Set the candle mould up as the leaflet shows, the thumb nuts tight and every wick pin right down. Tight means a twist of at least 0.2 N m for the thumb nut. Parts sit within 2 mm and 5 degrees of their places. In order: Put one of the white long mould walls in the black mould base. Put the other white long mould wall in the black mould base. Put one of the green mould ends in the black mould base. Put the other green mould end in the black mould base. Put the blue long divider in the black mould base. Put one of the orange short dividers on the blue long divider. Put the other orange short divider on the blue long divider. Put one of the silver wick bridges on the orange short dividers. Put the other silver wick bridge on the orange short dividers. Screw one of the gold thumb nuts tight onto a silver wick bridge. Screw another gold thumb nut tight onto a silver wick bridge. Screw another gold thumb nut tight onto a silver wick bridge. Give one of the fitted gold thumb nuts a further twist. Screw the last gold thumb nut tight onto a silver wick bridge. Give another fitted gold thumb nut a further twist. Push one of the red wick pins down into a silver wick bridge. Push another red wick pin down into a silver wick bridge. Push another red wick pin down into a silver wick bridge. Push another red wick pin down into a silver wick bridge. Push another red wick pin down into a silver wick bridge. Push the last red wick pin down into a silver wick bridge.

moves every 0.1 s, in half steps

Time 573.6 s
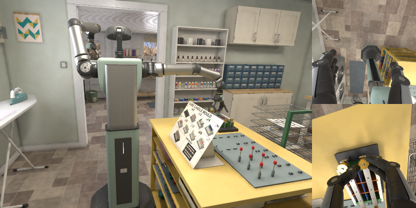C516 R642621652500600499600500504017t500482645i523513644m500516646r477584643e577529623 L353517692500600501597500523126t500576645i523426647m500426647r477426647e349456617

hold
hold
Rt500505499i500498500m500496499r500503498
R501498497500496500500t500499500i500499500m500499500r500501500
R501498497500494500500i500501500m500501500
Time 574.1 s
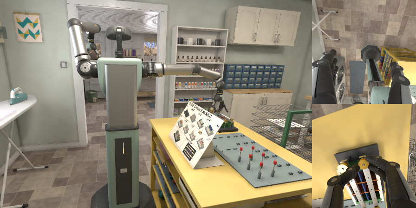C516 R642621652499600499600501505018t500481645i523513645m500517646r477583644e577529624 L353517692500600501597500523126t500576645i523426647m500426647r477426647e349456616

R501498497502486499500
R504498499502450499500t500500499i500502500m500502500
R506496498500410500500t500499500i500502500
R504496501500390500500t500495499i500506500m500505500r500504497
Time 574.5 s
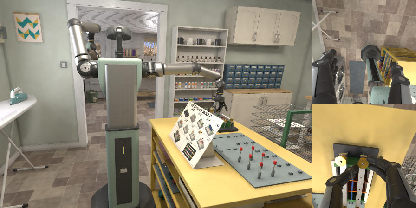C516 R644621652500600500587500550022t500479645i523515645m500519646r477584643e577527624 L353517692500600501597500523126t500576645i523426647m500426647r477426647e349456616

R503496503503386501500t500493499i500509501m500506500r500511493
R503498503501388502500t500494499
R501498504501386502500t500497500i500506502m500504500r500511492
R499498504501386502500r500509493
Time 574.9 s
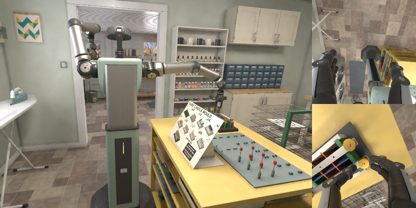C516 R644621654498600501519500598033t500473645i523523646m500524646r477596635e576525627 L353517692500600501597500523126t500576645i523426647m500426647r477426647e349456616

R499498504503386501500i500502501r500508494
R498498505503388501500
R495496504501386502500i500501500
R493496505501386502500r500502498
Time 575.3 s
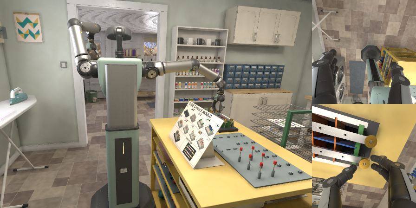C516 R644621656497600500439498579034t500473645i523525647m500525646r477601631e575521629 L353517692500600501597500523126t500576645i523426647m500426647r477426647e349456616

R493498505503386501500
R492498501503386501500
R491498499503386501500r500503497
R491496499503388501500
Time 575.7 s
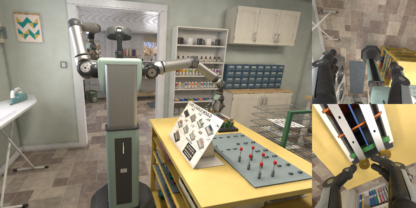C516 R643621656496600499400496506034t500473645i523525647m500525646r477600631e574516631 L353517692500600501597500523126t500576645i523426647m500426647r477426647e349456616

R490496497503388501500
R492496495502386499500
R491498493502388499500
R493498492503388501500
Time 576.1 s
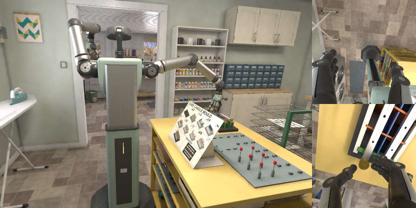C516 R641621656498600498429497430034t500473645i523525647m500525646r477601631e572511635 L353517692500600501597500523126t500576645i523426647m500426647r477426647e349456616

R495498491501386502500
R497500491501386502500
R499498492503396501500
R497498492503434501500
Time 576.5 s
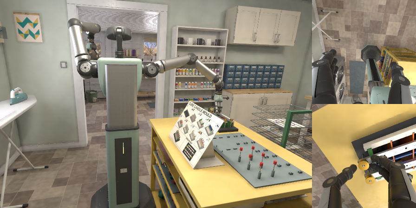C516 R641621654498600497501497400034t500473645i523525647m500525646r477601631e571510639 L353517692500600501597500523126t500576645i523426647m500426647r477426647e349456616

hold
hold
hold
R499498496500500500500t500503500i500496500m500497500r500502498
R497498497t500507500i500493500m500493500
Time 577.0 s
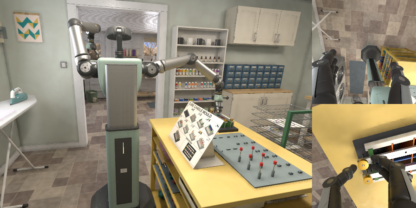C516 R641621654498600497505498400034t500473645i523525647m500525646r477600631e571510639 L353517692500600501597500523126t500576645i523426647m500426647r477426647e349456616

Rt500510500i500490500m500490500
Rt500503500i500499500m500499500
Rt500504499i500497499m500498499r500502498
Rt500506497i500496498m500497498r500499501
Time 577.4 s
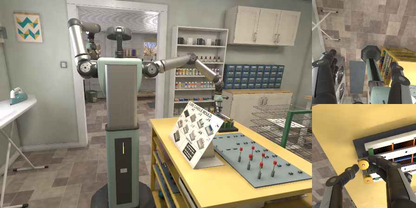C516 R640621654498600497505497400023t500479645i523519647m500519646r477600632e570510639 L353518692500600501597500523126t500576645i523426647m500426647r477426647e349456616

Rt500507497r500495504
R499496496499508498500t500507498i500495499m500495499r500493505
R500496500499548498500t500507498i500496499r500493505
R501496502499592498500t500508497m500495499r500493505
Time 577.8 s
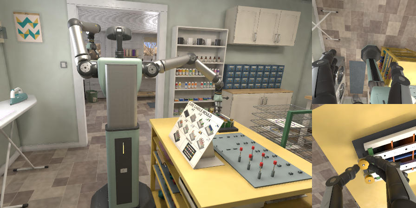C516 R640621655498600497490497401019t500481644i523513645m500517646r477593637e571510639 L353518693500600501597500523126t500576645i523426647m500426647r477426647e349456616

R501498504499612498500t500509497i500496499m500493498r500493504
R503498503499616498500t500509497r500493504
R505498502499618498500
R506498500499616498500m500492498r500495503
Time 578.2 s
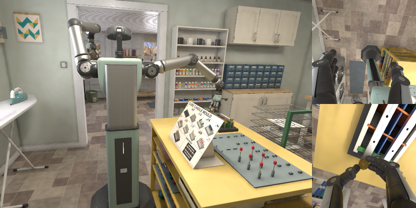C516 R641621656497600498419497442018t500482644i523513645m500517646r477585642e572512634 L353517692500600501597500523126t500576645i523426647m500426647r477426647e349456616

R506498500499616498500r500494503
R508498497497616499500
R507498495497616499500r500497501
R507498495499616498500m500491497r500497501
